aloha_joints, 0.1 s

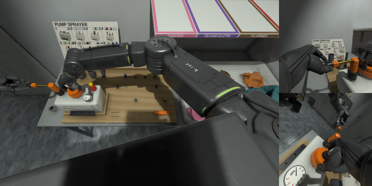R joints 78 -5 -94 72 76 -47 5, 470 221 206, 0 -1 -100, 27 96 -1, 51, tips 13 11 105, 19 74 106, 5 75 105, -9 36 47, -18 35 43. L joints 15 66 -16 73 141 -56 -40, 519 404 249, 11 -76 -64, -93 15 -34, 6, tips 15 -24 105, 13 -50 106, 6 -37 56, -8 -35 49, -18 -35 45. Torso joints 849. Base. Head -15 61. Camera 117 -14 680, 46 -13 -88, -26 -97 0
[0.259, 1.148, -0.283, 1.274, 2.453, -0.979, -0.694, 0.08, 0.015, -0.024, 0.105, 0.013, -0.050, 0.106, 0.006, -0.037, 0.056, -0.008, -0.035, 0.049, -0.018, -0.035, 0.045, 1.358, -0.090, -1.643, 1.257, 1.323, -0.817, 0.088, 0.63, 0.013, 0.011, 0.105, 0.019, 0.074, 0.106, 0.005, 0.075, 0.105, -0.009, 0.036, 0.047, -0.018, 0.035, 0.043, 0.849, 0.000, 0.000, 0.000, -0.264, 1.068]

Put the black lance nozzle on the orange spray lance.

[0.262, 1.149, -0.283, 1.269, 2.452, -0.981, -0.694, 0.05, 0.016, -0.024, 0.105, 0.013, -0.049, 0.106, 0.006, -0.037, 0.057, -0.008, -0.035, 0.049, -0.018, -0.034, 0.045, 1.358, -0.090, -1.643, 1.258, 1.322, -0.817, 0.089, 0.46, 0.013, 0.012, 0.105, 0.019, 0.074, 0.106, 0.005, 0.073, 0.105, -0.009, 0.036, 0.046, -0.018, 0.035, 0.043, 0.849, 0.000, 0.000, 0.000, -0.264, 1.067]
